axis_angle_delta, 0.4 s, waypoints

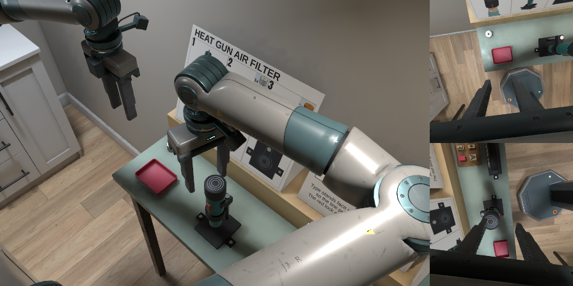R 478 -122 290, 0 0 -100, -91 42 0, 67. L 511 140 325, 0 -1 -100, -15 -99 1, 48. Camera 125 -387 923, 53 37 -76, 57 -82 0

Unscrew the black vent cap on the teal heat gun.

right position: 2.7 0.0 -0.4; rotation: 0.00 -0.01 -1.00 57.2
left position: 0.0 0.0 0.0
